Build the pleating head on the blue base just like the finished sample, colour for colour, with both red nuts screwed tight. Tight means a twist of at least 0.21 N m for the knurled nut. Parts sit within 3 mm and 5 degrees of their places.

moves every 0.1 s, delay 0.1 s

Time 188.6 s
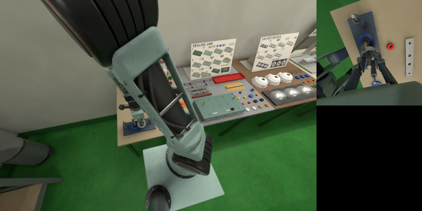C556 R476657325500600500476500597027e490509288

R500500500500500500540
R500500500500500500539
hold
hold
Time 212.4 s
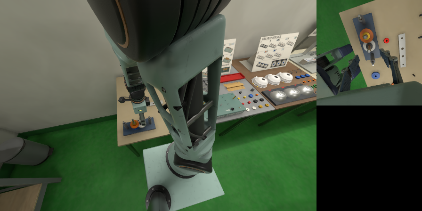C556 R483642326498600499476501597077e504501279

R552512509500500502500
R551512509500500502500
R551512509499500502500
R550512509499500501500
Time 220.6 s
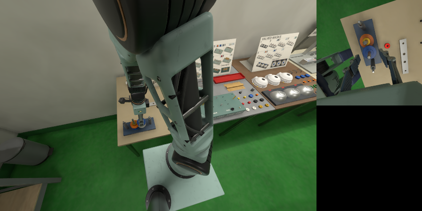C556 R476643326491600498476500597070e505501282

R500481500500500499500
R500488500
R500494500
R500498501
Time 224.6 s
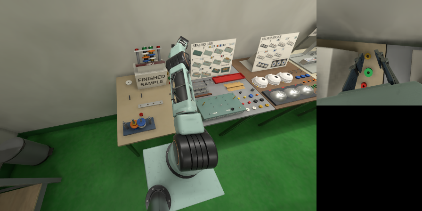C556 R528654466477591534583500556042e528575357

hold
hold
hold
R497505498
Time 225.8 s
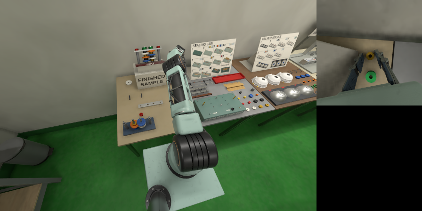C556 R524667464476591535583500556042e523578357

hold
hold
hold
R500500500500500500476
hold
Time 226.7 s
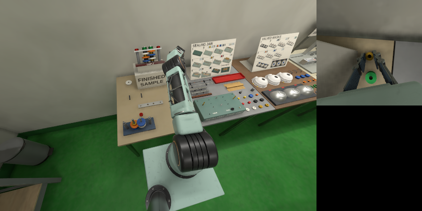C556 R524668464476591535583500556027e523578357

R501496500
R501488499
R502478493
R503472482500499500500
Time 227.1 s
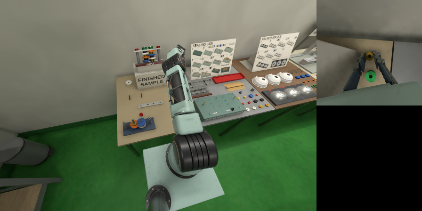C556 R524665463476591535583500556027e523577357

R505470472499497500500
R506473465499495500500
R508476463499492500500
R508477461499490500500
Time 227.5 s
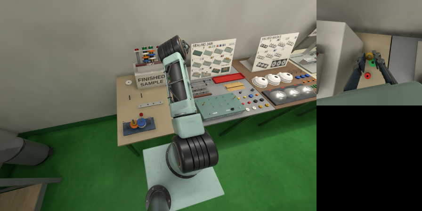C556 R527654453475590535581499559027e518556352

R508477461498489501500
R508477461498488500500
R509476460499488500500e503470482
R508475457499487500500
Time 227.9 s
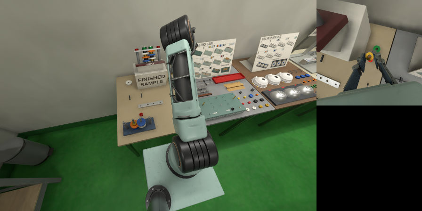C556 R531642433469590530569499573027e520539344

R504477454499486500500
R498480451499486500500
R489485452499486500500
R480491453498486500500
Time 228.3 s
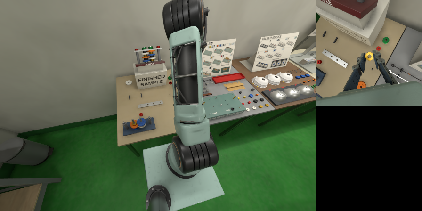C556 R533634416465590525555499583027e521525333

R474496453498485500500
R471499455499486500500
R469500455499486501500
R470500456499486500500
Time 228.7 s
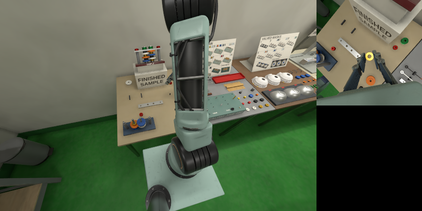C556 R521631392461591515535499594027e519514321

R470500456499485500500
R470499456499486500500
R470499456499486500500
R470500456499486500500
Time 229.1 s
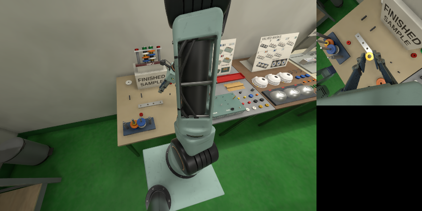C556 R508631373459591506514499599027e519507309

R470500456499487501500
R470500455499486501500
R470499455499486500500
R471500456499487500500
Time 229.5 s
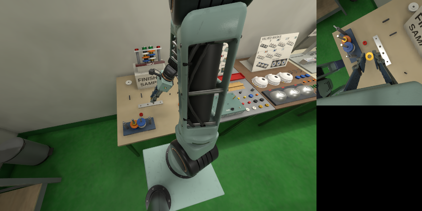C556 R495631353458591497493500600027e519502298

R471500457499489500500
R472500458500491500500
R476501463500494501500
R480502469499496501500
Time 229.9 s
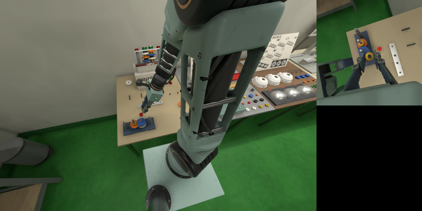C556 R482632334459591491478500597027e521499288

R485504479
R492507488
R497507494500500500500
hold
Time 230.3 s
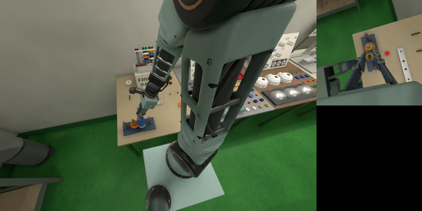C556 R477634325459591489475500597027e521498285

hold
hold
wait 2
R500503501
R500506502
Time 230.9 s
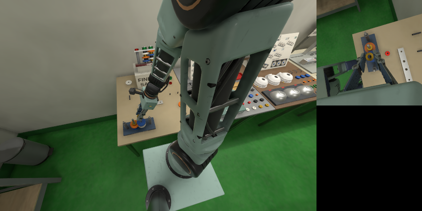C556 R476634325459591489476500597027e520498285

R500507502
R500506501
R500506500
R501509500
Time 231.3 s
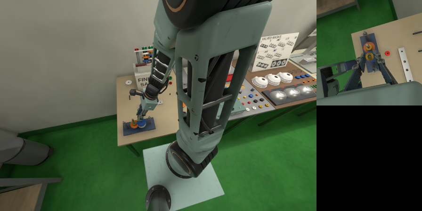C556 R476638326459591489475500597027e518499288

R500515500e487506513
R500521500
R500521500
R500518500
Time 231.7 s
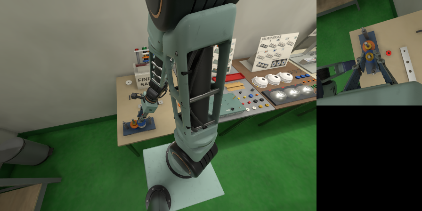C556 R477644326459591489475500597027e513502294

R500513500
R500509500
R500504500
hold
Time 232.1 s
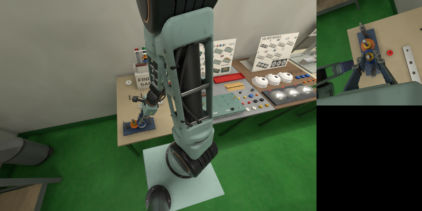C556 R477650326459591489475500597027e509505300

R500500500
hold
R500500500500500500540
R500500500500500500540
R500500500500500500540
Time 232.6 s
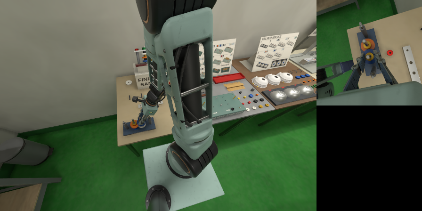C556 R477650326459591489475500597034e509505300

R500500500500500500537
hold
hold
R500499500
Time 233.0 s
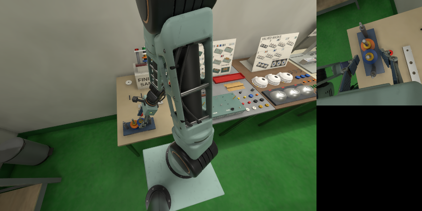C556 R477650326459591489475500597077e509505300

R500492500
R499483501
R496473507
R493467516500499499500
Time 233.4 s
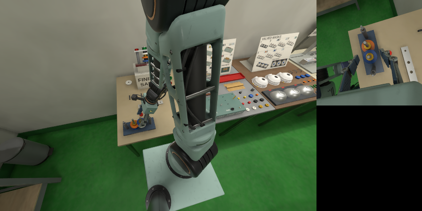C556 R476645326459591489475500597076e511503297

R490470526501496497500
R487475534501493495500
R484481539502490493500
R483485544503487491500
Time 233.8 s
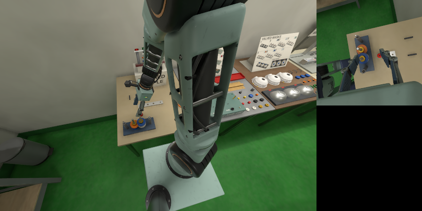C556 R471632339465593488468500595076e514501291

R482491545504485490500
R481498546505485490500
R481505546506485491500e465523522
R481510546507485491500
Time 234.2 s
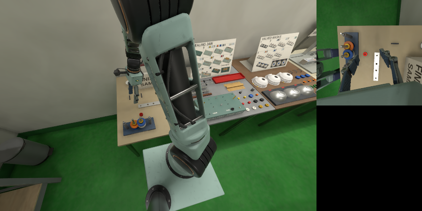C556 R463629359483598488448501585076e501507299

R482513545508485492500
R482515545508485492500
R483516545509485493500
R482516546509485493500
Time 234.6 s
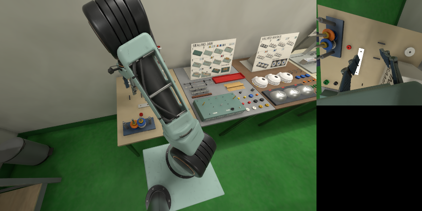C556 R455635378498600496430502571076e487520309

R482515546510485493500
R482515546510485494500
R481514546511485495500
R482515545511485496500
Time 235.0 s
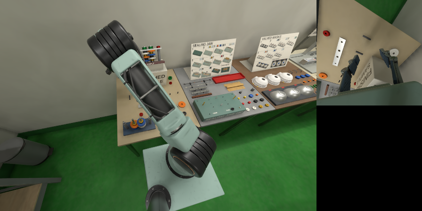C556 R447640396508599508417502555076e477535318

R484513540510487497500
R486512536509488497500
R486512536508489498500
R486512536507491499500
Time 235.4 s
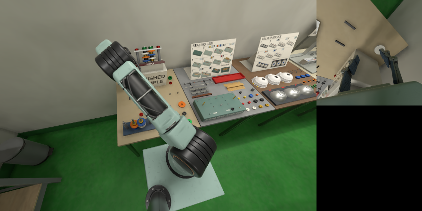C556 R439647415511596525407502535077e472549324

R487513535506494499500
R488514529504496500500
R492513520
R495511511
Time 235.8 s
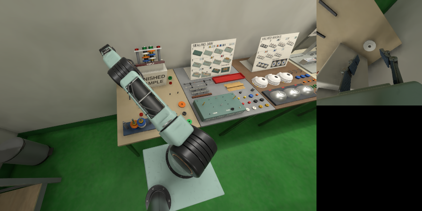C556 R434653428511594532404501528076e472567332

hold
hold
hold
hold
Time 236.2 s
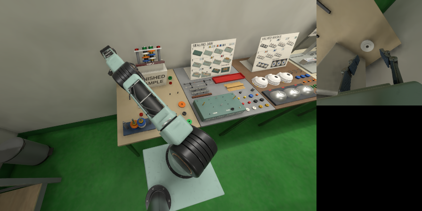C556 R433655430510594533404501528076e473573335

R500501501
hold
hold
R501506500
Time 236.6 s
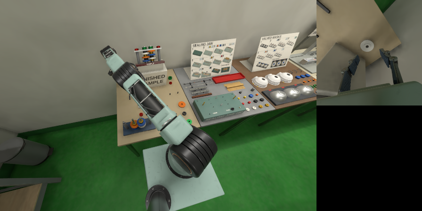C556 R433655430510594533404500527077e473573335

R502512500
R503519499
R503521500
R501520500
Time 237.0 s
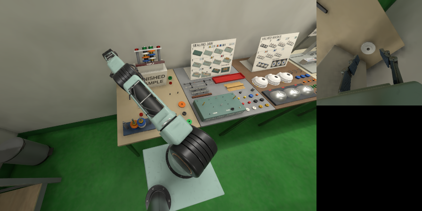C556 R434661430510594533404501527076e473575335

R500517500
R500512500
R500508500
R500504500
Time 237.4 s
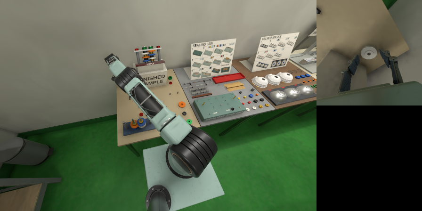C556 R434667430510594533404500528077e473579335

hold
hold
hold
R500500500500500500470
hold
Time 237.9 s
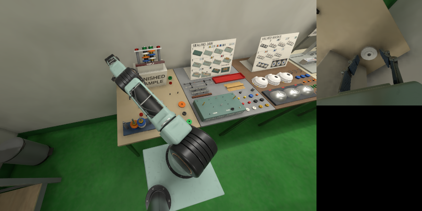C556 R434668430510594533404500527076e473580336

hold
hold
hold
hold
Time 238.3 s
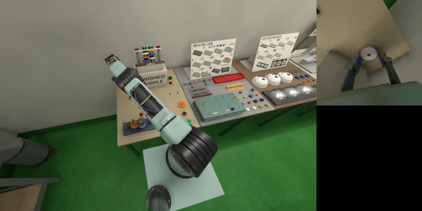C556 R434668430510594533404500528056e473580336

R500499500
R500492499
R500485497
R503479487500501500500
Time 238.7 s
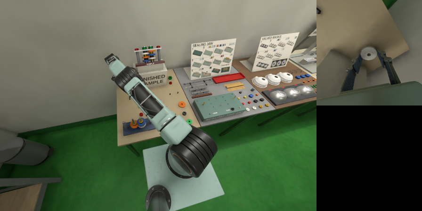C556 R434666430510594533404500527056e473578335

R507478475500503500500
R510479463500507500500
R512483455499511499500
R513486451499514499500
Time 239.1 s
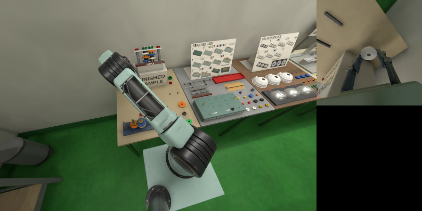C556 R437657418511594533406499534056e469559326

R513486451499516499500e488469463
R513487451499516499500
R513487450499516498500
R514488451499517498500
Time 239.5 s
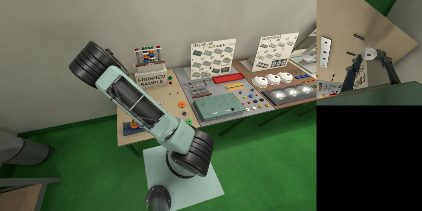C556 R443651396518594529416499555056e465543310

R513488451499517499500
R513487451499517499500
R513487451499516499500
R513488452499516499500
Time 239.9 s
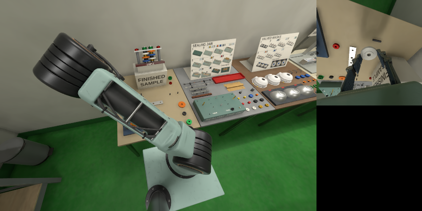C556 R449646375524594524432499574056e464532294

R513487452499517499500
R513487452499517498500
R512487452499516498500
R512488452500516499500
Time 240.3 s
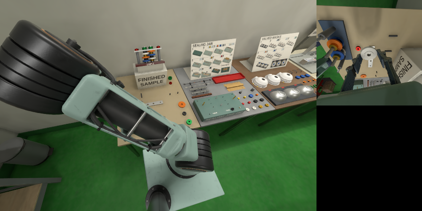C556 R455640353530594516452500588056e468524280

R512488452500516499500
R511489457499513499500
R510490462499510499500
R508493467499506499500
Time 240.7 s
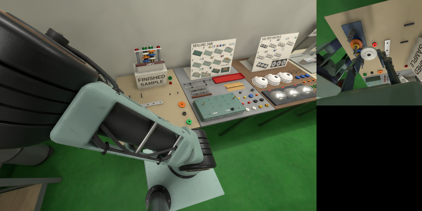C556 R460635333532594510472500596056e474517268

R507496472e511493483
R505501481500501499500
R502504490
R500504497
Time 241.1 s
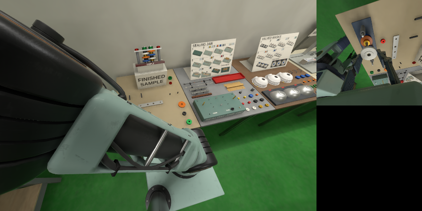C556 R463634323533594509475500597056e480513261

hold
hold
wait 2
R500503500
R501505500
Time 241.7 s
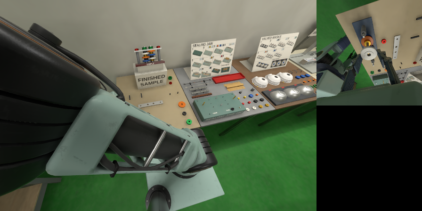C556 R463635322533594508476500597056e479513261

R501506499
R500506499
R500507500
R500510500
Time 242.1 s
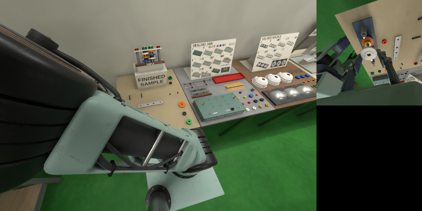C556 R463637322533594508475500597056e478514261

R500516500
R500520500
R499521500
R500518500
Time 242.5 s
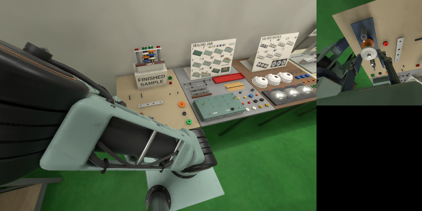C556 R464644322534594508476500597056e473518262

R500513500
R500509500
R500504500
hold
